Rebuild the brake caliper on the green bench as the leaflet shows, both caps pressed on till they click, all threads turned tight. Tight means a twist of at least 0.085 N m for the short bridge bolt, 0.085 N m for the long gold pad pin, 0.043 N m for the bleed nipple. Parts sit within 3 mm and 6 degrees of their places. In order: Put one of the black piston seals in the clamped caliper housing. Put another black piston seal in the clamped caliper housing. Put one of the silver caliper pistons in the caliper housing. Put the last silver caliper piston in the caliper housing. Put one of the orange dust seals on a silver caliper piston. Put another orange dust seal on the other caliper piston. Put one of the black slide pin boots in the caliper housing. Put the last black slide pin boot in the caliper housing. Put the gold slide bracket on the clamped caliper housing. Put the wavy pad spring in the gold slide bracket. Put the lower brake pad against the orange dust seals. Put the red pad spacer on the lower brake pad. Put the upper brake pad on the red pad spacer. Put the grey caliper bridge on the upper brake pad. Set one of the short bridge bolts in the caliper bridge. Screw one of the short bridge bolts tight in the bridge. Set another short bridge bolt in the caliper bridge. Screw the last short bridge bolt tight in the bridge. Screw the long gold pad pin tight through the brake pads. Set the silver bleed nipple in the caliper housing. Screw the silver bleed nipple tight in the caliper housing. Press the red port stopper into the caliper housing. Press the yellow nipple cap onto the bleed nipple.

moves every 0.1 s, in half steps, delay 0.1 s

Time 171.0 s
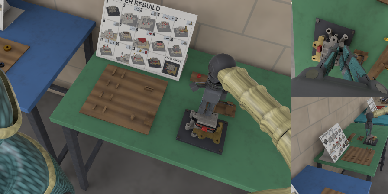C552 R573718408500600500534500594013e599635293

R506500513
R478498520
R463500517
R469500504
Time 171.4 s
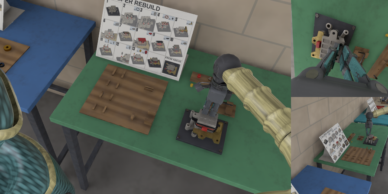C552 R574718409500600500534500594013e599634295

R489502490
R519500481
R533498484
R516502495
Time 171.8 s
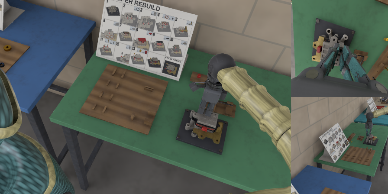C552 R574718408500600501534499594013e600635292

R494502506
R489500509
hold
hold
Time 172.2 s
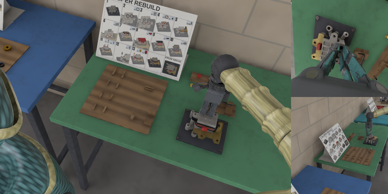C552 R574718408500600500534500594012e599635293

R500500500
R497500501
hold
R495498503
